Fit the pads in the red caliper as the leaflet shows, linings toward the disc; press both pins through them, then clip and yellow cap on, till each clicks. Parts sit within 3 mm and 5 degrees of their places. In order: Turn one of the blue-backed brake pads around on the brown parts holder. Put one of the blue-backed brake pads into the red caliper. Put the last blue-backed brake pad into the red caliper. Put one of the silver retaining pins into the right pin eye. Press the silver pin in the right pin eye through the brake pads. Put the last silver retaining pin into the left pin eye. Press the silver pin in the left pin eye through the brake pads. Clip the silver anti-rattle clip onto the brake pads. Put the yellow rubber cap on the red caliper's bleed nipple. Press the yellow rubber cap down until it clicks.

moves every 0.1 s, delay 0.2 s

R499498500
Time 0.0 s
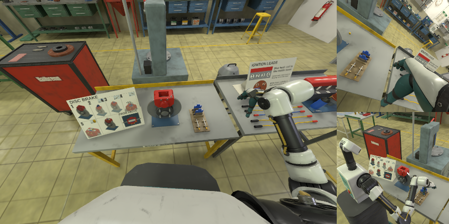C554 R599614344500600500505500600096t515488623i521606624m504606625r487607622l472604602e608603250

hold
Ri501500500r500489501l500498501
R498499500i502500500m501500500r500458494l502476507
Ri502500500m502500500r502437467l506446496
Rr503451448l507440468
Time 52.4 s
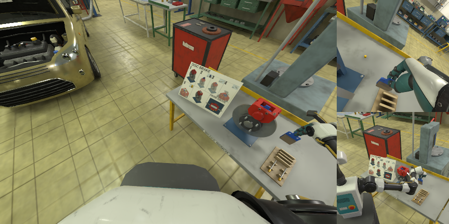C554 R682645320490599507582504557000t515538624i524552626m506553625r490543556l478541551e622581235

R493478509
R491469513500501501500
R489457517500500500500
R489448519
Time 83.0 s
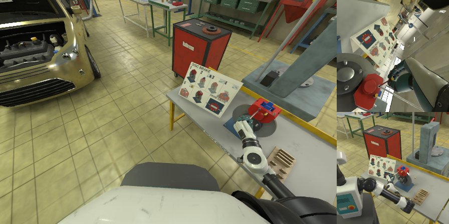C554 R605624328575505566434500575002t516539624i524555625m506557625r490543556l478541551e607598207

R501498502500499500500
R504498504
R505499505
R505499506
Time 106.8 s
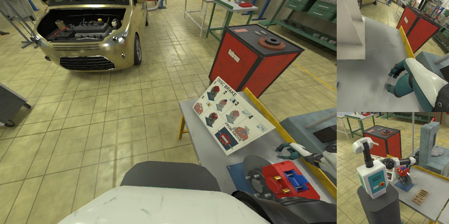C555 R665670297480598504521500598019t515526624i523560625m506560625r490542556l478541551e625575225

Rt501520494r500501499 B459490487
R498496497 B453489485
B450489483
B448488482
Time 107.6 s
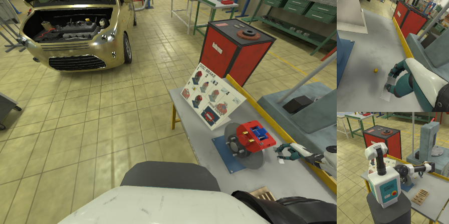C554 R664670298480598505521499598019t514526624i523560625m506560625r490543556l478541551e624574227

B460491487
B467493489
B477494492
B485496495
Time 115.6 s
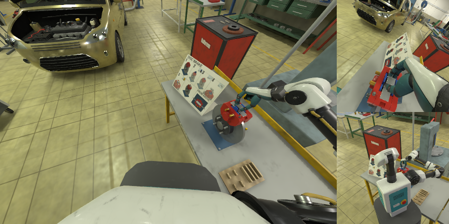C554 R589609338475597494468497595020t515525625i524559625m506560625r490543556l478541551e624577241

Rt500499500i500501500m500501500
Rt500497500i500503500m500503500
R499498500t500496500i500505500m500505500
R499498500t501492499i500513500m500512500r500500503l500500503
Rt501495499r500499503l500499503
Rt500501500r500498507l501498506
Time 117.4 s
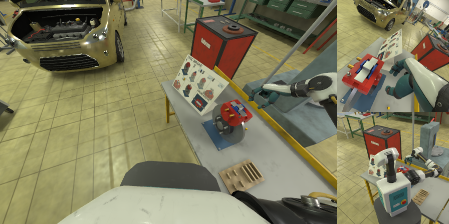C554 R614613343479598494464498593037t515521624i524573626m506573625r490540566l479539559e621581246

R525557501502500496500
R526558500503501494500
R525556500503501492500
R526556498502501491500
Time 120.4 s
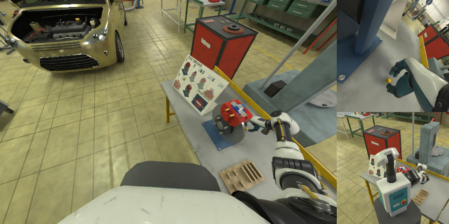C554 R640679343500600500465500594025t516528623i523568625m506569624r490540565l479539559e601604265

hold
hold
hold
hold
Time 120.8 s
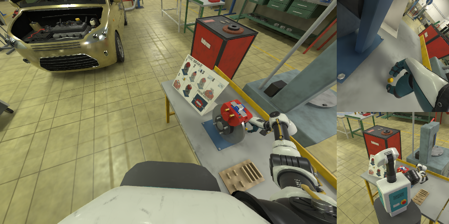C554 R640680343500600500465500594030t515525624i523569626m506570625r490540566l479539560e600604266

Rt500504501i500494500m500495500
hold
Rt500505500i500493500m500495500
Rt500506500i500493500m500495500
Rt500506500i500493500m500495500
Rt500505500i500493500m500495500
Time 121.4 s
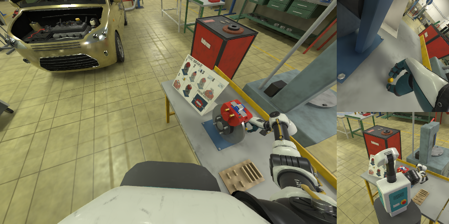C554 R640680343500600500465500594019t515529625i523562626m506564625r490540566l479539560e600604266

Rt500506500i500493500m500495500
Rt500501499i500498499m500495500
Rt501503499i500497499m500499500
Rt501507498i499495498m500498499r500500499l500500499
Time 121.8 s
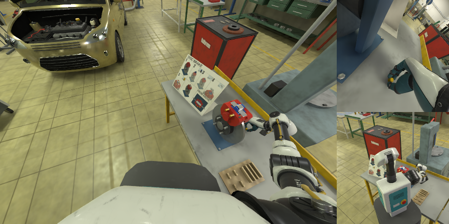C554 R640680343500600500465500594008t514534625i524555627m506558626r490540566l479539560e601604266

R499493499t501512497i499493498m500497498r500500497l500500497
R499485499t502514496i498492497m499495497l501500497
R499478498r500500497
R498477498m500494497r500500497l501501498
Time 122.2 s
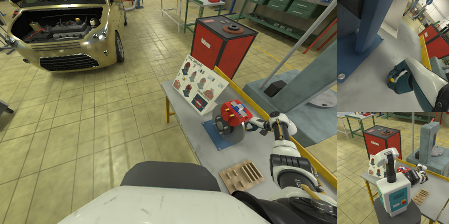C554 R640679343500600500465500594005t514536625i524554626m507558625r490540564l479539558e601604264

R498481499m500495498l500500498
R498489499r500500497l500500498
Rl500500498
Rr500501497l500501498
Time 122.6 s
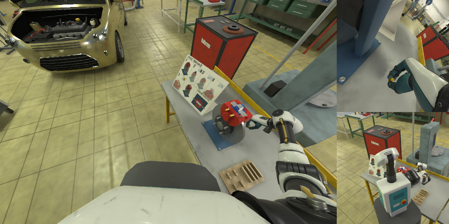C554 R640671343501600500465500594005t514536625i524554626m506557625r490540561l479540555e604604259

hold
R499497499r500501498l500501498
R499493499
R498486499500499500500
R497475499500497500500r499501499l500501499
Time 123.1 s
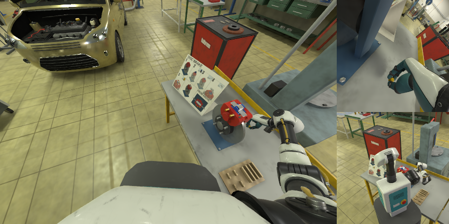C554 R640671343500600500465500594004t514536624i524554626m506557625r490541557l478541552e604603259

R494464499499495501500
R490451497499492501500
R486443496498489501500
R482438494498487500500
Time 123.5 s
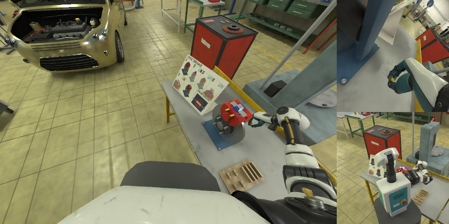C554 R638658343500600500459500591004t514536624i524554626m506557625r490542556l478542551e609600254

R479436493498486500500
R476436491499484500500
R474438490499484500500
R471439489500484499500
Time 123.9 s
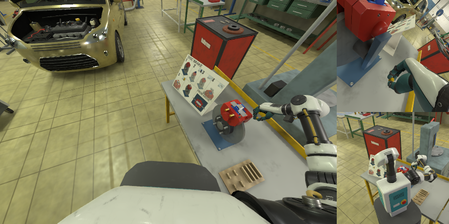C554 R630633340501600497442503581004t514536624i524554626m506557625r490542556l478542551e617589249

R468442488501484499500
R462446487501484500500
R456451485502484500500
R449459483502484501500
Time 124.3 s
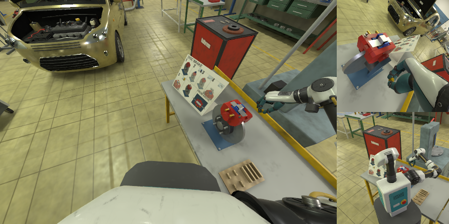C554 R617610336504600499425504566004t514536624i524554626m506557625r490542556l478542551e624575246

R445470480501485501500
R446484480500487502500
R450496481499489503500
R462506485499492504500
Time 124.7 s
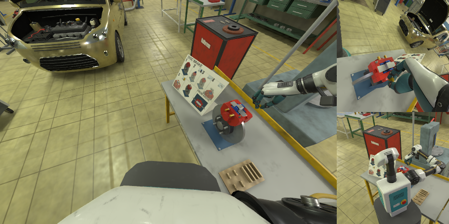C554 R599598329504600501414503551004t514536624i524554626m506557625r490542556l478542551e628561241

R474511490499495503500
R487510496
R494506500
hold
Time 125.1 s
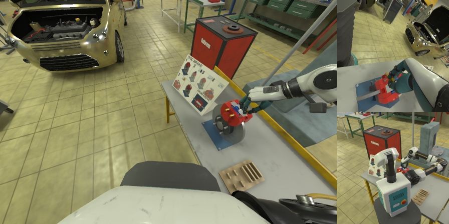C554 R586601323501600500409501542004t514536624i524554626m506557625r490542556l478542551e628559239

hold
hold
hold
hold
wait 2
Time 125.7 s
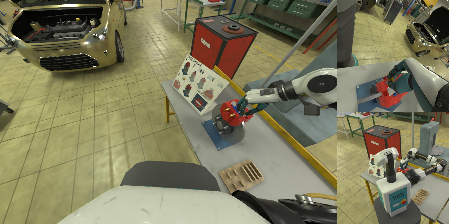C554 R585602323500600500409500542004t514536624i524554626m506557625r490542556l478542551e628559239

hold
hold
R498499501
R498500502
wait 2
R499498500
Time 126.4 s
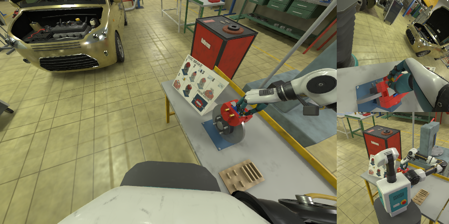C554 R585603324500600500409500542004t514536624i524553626m506557625r490542556l478542551e628562240

hold
R499500500
R499503500
R500506501499500501500
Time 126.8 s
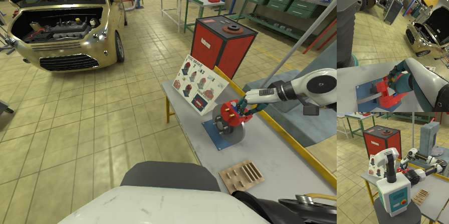C554 R585603324500600500409500542004t514536624i524553626m506557625r490542556l478542551e628561240

R500508501
R499508501
R499507500
R498504500
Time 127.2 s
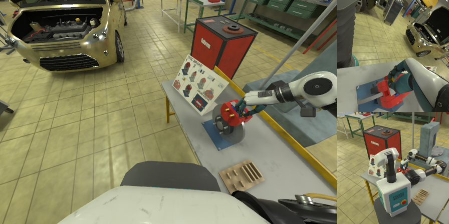C554 R586606324499600499409500542004t514536624i524553626m506557625r490542556l478542551e627564240

R498502500
R498501500t501509497i499495499m500496498r500501499
Rr500501500
hold
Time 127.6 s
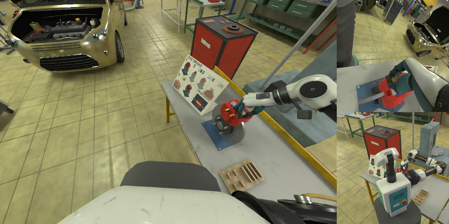C554 R586608323499600499409500542004t514536624i524554626m506557625r490542556l478542551e627565239

hold
Rt501504499i499498499m500498499
Rt501500500i500501500m500499500
Rt500498500i500503500m500502500
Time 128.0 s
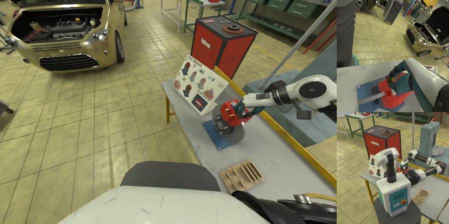C554 R586608323499600499409500542005t514536624i524553626m506558625r490543556l478542551e627565239

Rt500496500i500504500m500504500
Rt500492500i501512500m500509500r500499502l500499501
Rt501494500i500510499r500498503l501497503
Rt501498500i499506499m500502500r500497504l500499504
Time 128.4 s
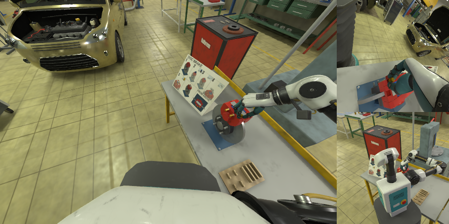C554 R586608323499600499409500542015t514531624i524559626m506563625r490542557l478542551e627565239

Rr500499506l500499503
R499497501l500501504
R499493501i500499500r500501503l501499504
R500489502r500500502
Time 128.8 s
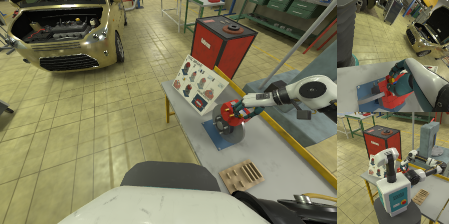C554 R586608323499600499409500542021t515529624i523565625m506565625r490540563l478540556e627565240

R502486505501500499500r500500502l501499502
R503488506
R502493505r500500501
R500496503
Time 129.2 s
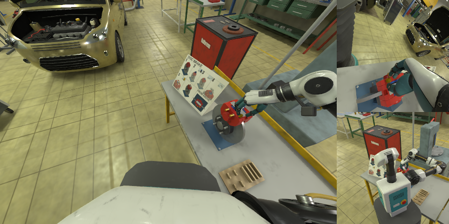C554 R587604325500600500409500542021t515529624i523564625m506565625r490540566l479539559e627566241

hold
hold
hold
Rt500505500i500496500m500495500
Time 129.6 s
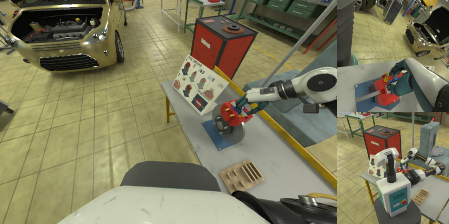C554 R587603326500600500409500542021t515529624i523564625m506565625r490540566l479539559e626569242

hold
Rt500505500i500495500m500495500
Rt500505500i500495500m500495500
Rt500505500i500495500m500495500
Rt500505500i500495500m500495500
